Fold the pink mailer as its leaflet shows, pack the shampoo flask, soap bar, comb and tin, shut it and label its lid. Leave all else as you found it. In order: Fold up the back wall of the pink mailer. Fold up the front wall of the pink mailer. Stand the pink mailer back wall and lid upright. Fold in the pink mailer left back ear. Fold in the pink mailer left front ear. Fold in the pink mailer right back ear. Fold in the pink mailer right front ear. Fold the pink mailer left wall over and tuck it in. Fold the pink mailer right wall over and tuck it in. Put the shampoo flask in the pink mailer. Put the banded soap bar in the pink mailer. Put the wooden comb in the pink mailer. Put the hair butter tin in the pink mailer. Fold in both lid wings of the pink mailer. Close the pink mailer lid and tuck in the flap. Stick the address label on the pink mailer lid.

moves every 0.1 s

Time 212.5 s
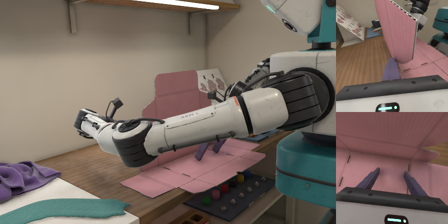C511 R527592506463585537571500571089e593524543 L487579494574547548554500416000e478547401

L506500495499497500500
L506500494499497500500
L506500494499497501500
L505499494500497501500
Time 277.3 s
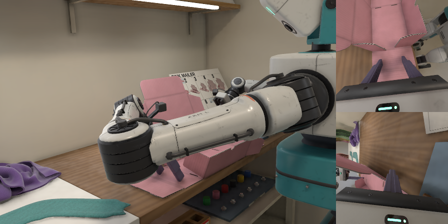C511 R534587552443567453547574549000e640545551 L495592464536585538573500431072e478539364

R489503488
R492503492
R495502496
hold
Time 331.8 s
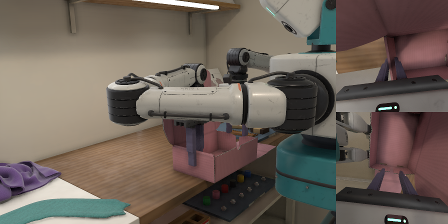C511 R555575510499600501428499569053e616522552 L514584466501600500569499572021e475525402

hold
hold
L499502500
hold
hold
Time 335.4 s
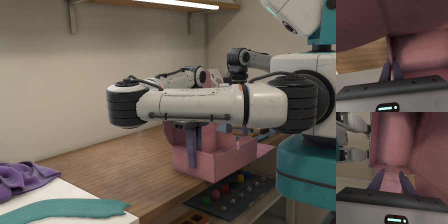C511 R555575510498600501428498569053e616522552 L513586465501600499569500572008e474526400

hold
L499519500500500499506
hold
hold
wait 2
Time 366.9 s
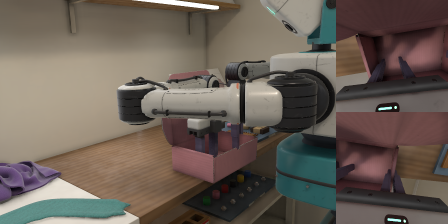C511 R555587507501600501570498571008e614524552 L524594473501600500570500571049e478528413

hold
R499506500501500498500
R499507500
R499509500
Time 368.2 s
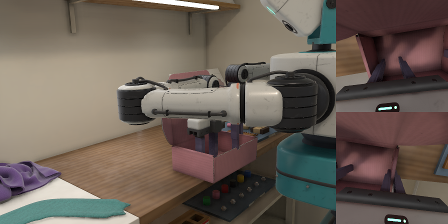C511 R555589507501600501570498571009e614525552 L524594473501600500570500571049e478528413

R499501500 L499505499
R499500499 L499498499
L500491499
R500500500 L500484500
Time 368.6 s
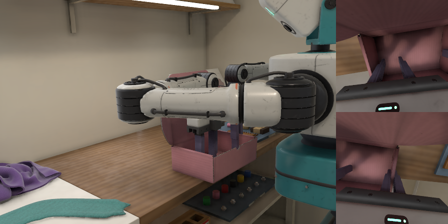C511 R555589507502600501570498571009e614525551 L524591473501600499570500571049e478527413

L500483501500500500503
L500481501
L500479500
L499477499
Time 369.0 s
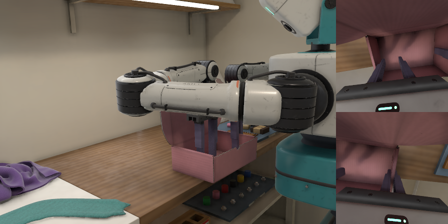C511 R555588507502600501570498571009e614525551 L524582473501600499570500571052e478522413

L498476498500500500496
L499474499500500500496
L499475499
L499480499
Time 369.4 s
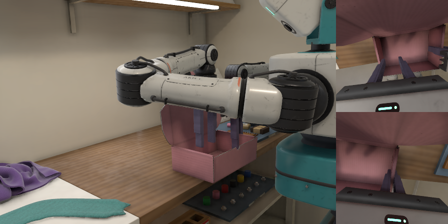C511 R555588507502600501570498571009e614525551 L523571472501600500570500571049e478517413

L499487499500500500496
L500494500
hold
L500500500500500500507
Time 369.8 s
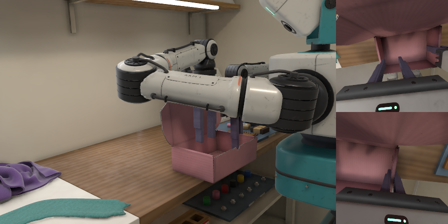C511 R555589507502600501570498571009e614525552 L523568472501600500570500571048e478515413

hold
hold
hold
hold
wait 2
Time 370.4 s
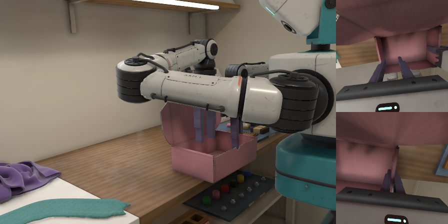C511 R555589507501600501570498571009e614525552 L523568472501600500570500571045e478515413

R499501501 L496496498500503500500
R497501503 L491491496500507500503
R495500505 L485486495500510500500e498491488
R494500506 L481483494499513500496e499483484
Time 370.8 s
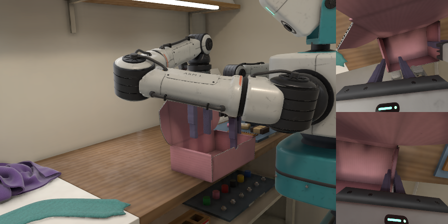C511 R553589509502600501570498572009e614525551 L518563470501600499578500562048e478513409

R493500507 L481482492499515500500
R493500507 L481481492500515500500e499487484
R493500507 L480481493500515500500e501483483
R493501506e497497499 L481482494500515500496e502482485
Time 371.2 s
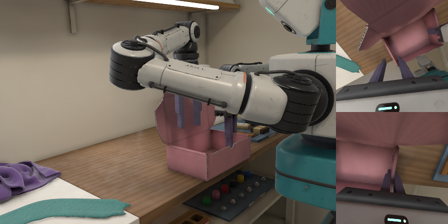C511 R550588511502600501570498572009e612525551 L510555467501600499589500545044e477506402

R493501507 L481483495499515500500e503485488
R493500507 L479483497499515501500e503486490
R493500507 L479485499500515501500
R493500506 L479486501500516500500e502492495
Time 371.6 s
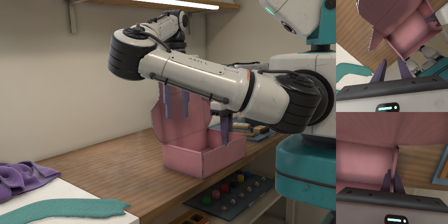C511 R547588515502600501570498572009e611525551 L500547466500600498598500520040e478501397

R493501506 L479487502500516500500e504489496
R493500507 L479487503500516501500e505487497
R493500507 L479487503500517501500e505488499
R493500507 L478487504500517500500
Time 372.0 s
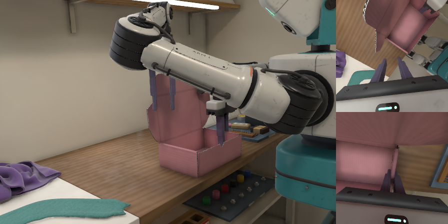C511 R544588517502600501570498572009e610525550 L492542467500600498600500497040e480496396

R494501507 L478488503500516500500e503493502
R493501507 L479489503500516501500e505489501
R493501506 L479488503500516501500e506488502
R494500506 L479488504500516500500e506490504
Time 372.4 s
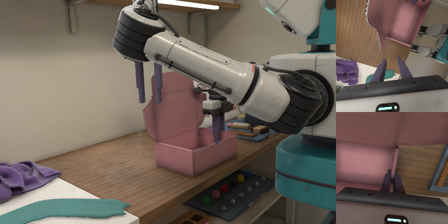C511 R541589520502600501570498572009e608525550 L482537468500600498596500473040e482492397

R495500505 L483490503501513500500
R496500504 L488494502501509501500
R498501502 L494497500
R500501501 L498499500500501501500
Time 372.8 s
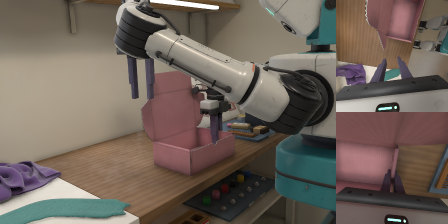C511 R539589522501600501570498572009e607525550 L477533469500600499591500459040e483491399

hold
hold
R500500500500500499519
hold
hold
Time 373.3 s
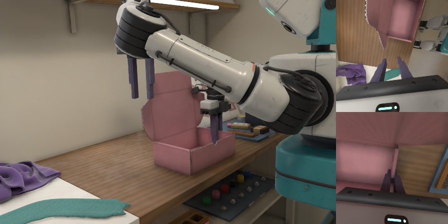C511 R539589522502600501570498572009e608525550 L477533469499600499591500459040e483491399

hold
hold
hold
hold
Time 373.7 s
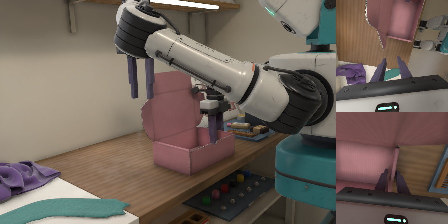C511 R539589522502600501570498572028e607525550 L477533469499600499591500459040e483491399

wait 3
R500499500
R500492500
R500484500
R499474500500500501500
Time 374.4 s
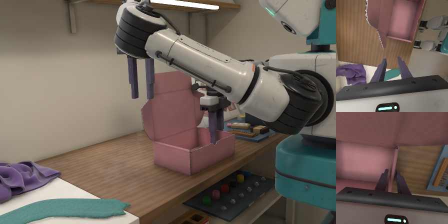C511 R539584522502600501570498572028e607523549 L477533469499600499591500459040e483491399

R500468501499500501500
R501467503
R504469505499500500503
R509475511500499500500e511487502
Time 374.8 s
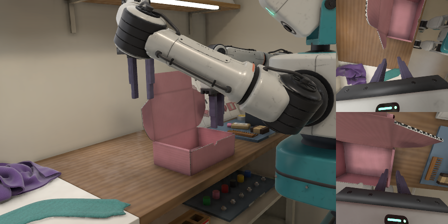C511 R540569524501600500570500572028e608518549 L477533469499600499591500459040e483491399

R515483518500497500507
R522490524500496500500
R526495530500496500512
R528498533500495500500
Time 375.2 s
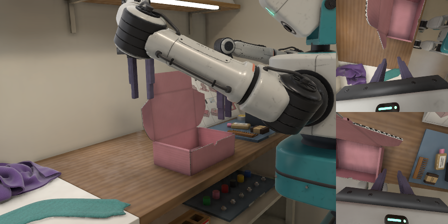C511 R550565535500600500565500576040e619516552 L477533469499600499591500459040e483491399

R527499533500495499504
R526500533500496499500e528501503
R524500534500496500500
R522502534501495500500
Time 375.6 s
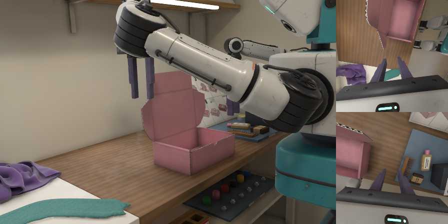C511 R562565550500600499560501580044e633517553 L477533469499600499591500459040e483490398

R520504535501495499504
R518505536500496499500
R517506537500496500500
R516507538501495500500
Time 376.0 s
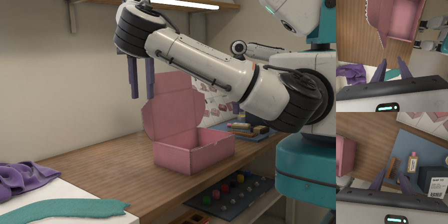C511 R569567564501600499554500584048e640520553 L477533469499600499591500459040e483490398

R515507538501495500504
R514507538501496500500
R513507536501496500500
R511505529501496500500e500498500
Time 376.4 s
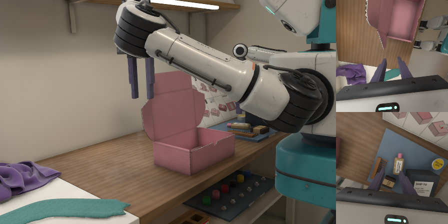C511 R576571582501600499548500588052e642521553 L477533469499600499591500459040e483490398

R508503521
R504501511501499500500
hold
hold
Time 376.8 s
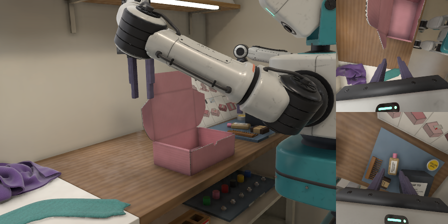C511 R578571586501600500546500589052e642521553 L477533469499600499591500459040e483491399

hold
R498505502
R496511504
R495517504500499500500
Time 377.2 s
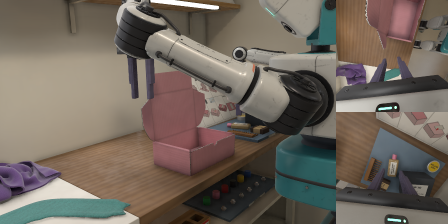C511 R577574587501600500546500589052e642522553 L477533469499600499591500459040e483491399

R495521504
R497522503
R499521501
R500520500
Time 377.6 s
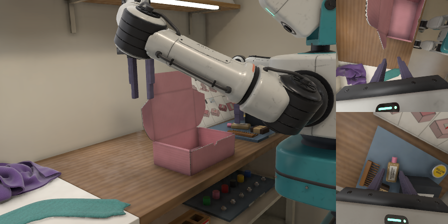C511 R575584588501600500545500589052e641525554 L477533469499600499591500459040e483491399

R499519500
R500516500
R500512500
hold
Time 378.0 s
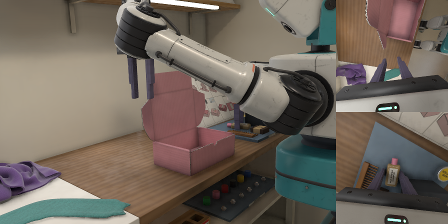C511 R575590588501600500545500589052e641528554 L477533469499600499591500459040e483491399

R500501500
hold
hold
R500500500500500500494
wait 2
R500500500500500500494
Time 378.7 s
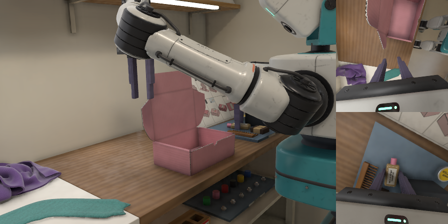C511 R575590589501600500545499589046e641528554 L477533469499600499591500459040e483491399

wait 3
R500500500500500500494
hold
hold
R500492500
R500483500
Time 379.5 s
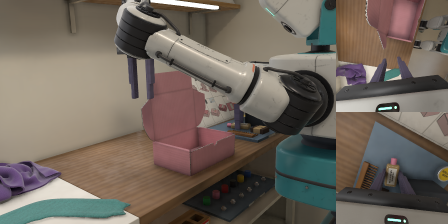C511 R576590589501600500545499589044e641527553 L477533469499600499591500459040e483491399

R500472499e498487500
R500465499
R499465497
R497469492
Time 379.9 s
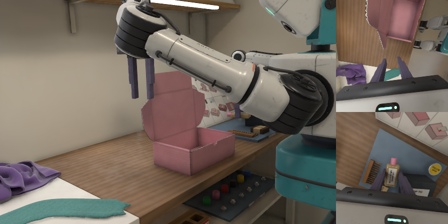C511 R575576588500600500545499589044e640522553 L477533469499600499591500459040e483491399

R495475484499502499500
R492481476499504499500
R489488468500506500500
R487494461500506500500
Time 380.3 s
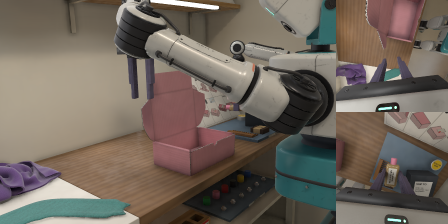C511 R572567578501600500550499586044e639520553 L477533469499600499591500459040e483491399

R486497458499506500500e497496500
R484498457499507500500
R482498458499507500500
R481498460499506500500
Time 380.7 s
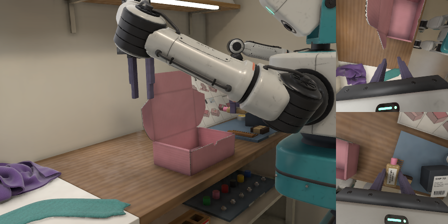C511 R566566561501600501558499581044e636518553 L477533469499600499591500459040e483491399

R479499462499505500500
R476500464
R473500465500502500500e473494497
R471501466500502501500
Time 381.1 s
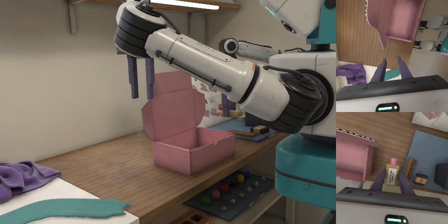C511 R554566543501600500563499577044e625517553 L477533469499600499591500459040e483491399

R469501467
R469501467499501500500
R469501467499502500500
R468501467
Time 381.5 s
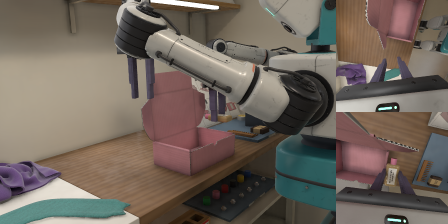C511 R540566528502600500565499576044e609516549 L477533469499600499591500459040e483491399

R468501468500502501500e465494485
R468501468
R469501468500501501500
R469501467500502501500
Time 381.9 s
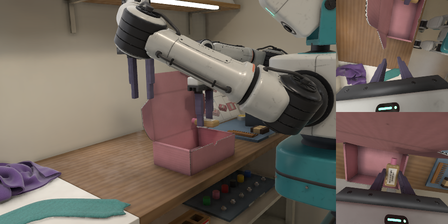C511 R526567514501600500567499574044e593514542 L477533469499600499591500459040e483491399

R469501467
R468501468500501500500
R468502468500501500500e469496471
R470502469500502501500
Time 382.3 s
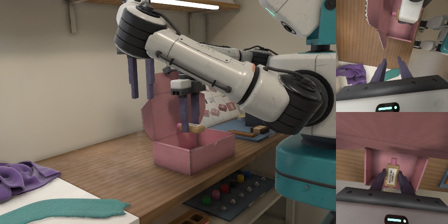C511 R512567499502600499569499573044e578513529 L477533469499600499591500459040e483491399

R476501475
R482501482
R490500491
hold
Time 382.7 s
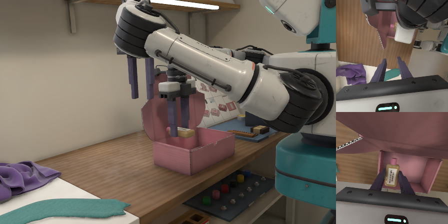C511 R504568491501600500570499572044e571513521 L477534469499600499591500459040e483490398

R500499500
hold
R500501500
R501506500
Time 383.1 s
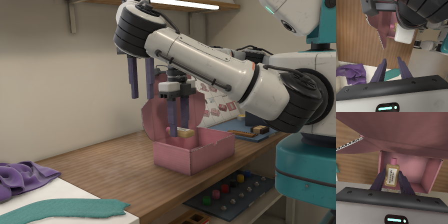C511 R504568491501600499570500572044e571513521 L477533469499600499591500459040e483490398

R501512501
R500520501
R500526500
R501529500
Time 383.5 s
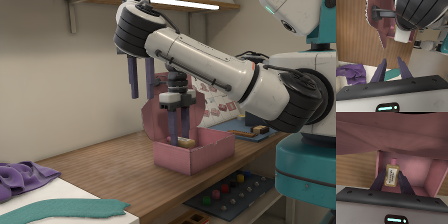C511 R504578491501600500570500572044e571518522 L477533469499600499591500459040e483490398

R501527501e501511503
R500522500
R500517500
R500514500
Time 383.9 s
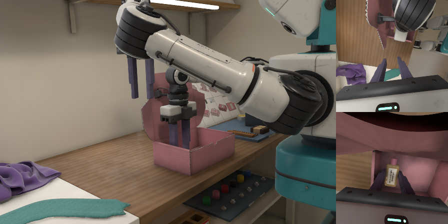C511 R504588491501600500570500572044e571522523 L477533469499600499591500459040e483491399

R500513499
R500510499
R500507500
R500504500
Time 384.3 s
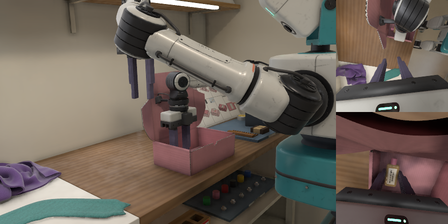C511 R504592491501600500570500572044e571525523 L477533469499600499591500459040e483491399

hold
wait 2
R500500500
R500501500500501500514
R500501500500501500508
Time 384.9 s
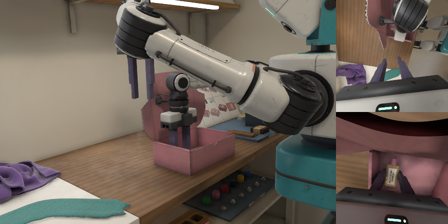C511 R504592491501600499570500571044e571525523 L477533469499600499591500459040e483491399

hold
R500500500
hold
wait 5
R500492500
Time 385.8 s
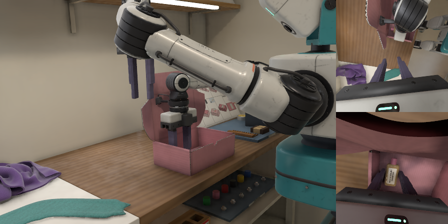C511 R504592491501600499570500571052e571525523 L477533469499600499591500459040e483491399

R500483500
R500472501
R500466501
R502465502e502479499
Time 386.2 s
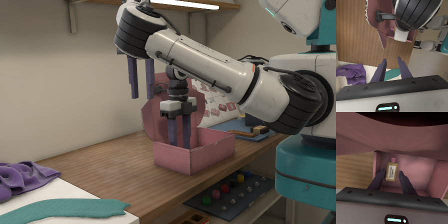C511 R504581491501600499570500571052e571520523 L477533469499600499591500459040e483491399

R506467505
R512473511
R517479515500500500506
R524486521
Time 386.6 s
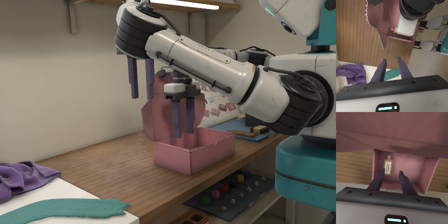C511 R509569495500600500570500571052e576513527 L477533469499600499591500459040e483491399

R529492526500500499504
R532496529
R534498530500500499506e534499527
R535498530
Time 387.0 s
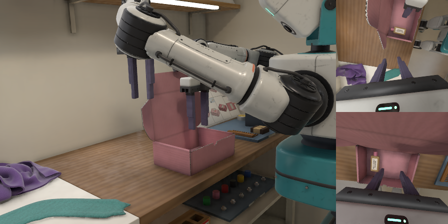C511 R523566508500600500570500571058e589513539 L477533469499600499591500459040e483491399

R534498530
R535500531
R535500531500500500504
R535500531
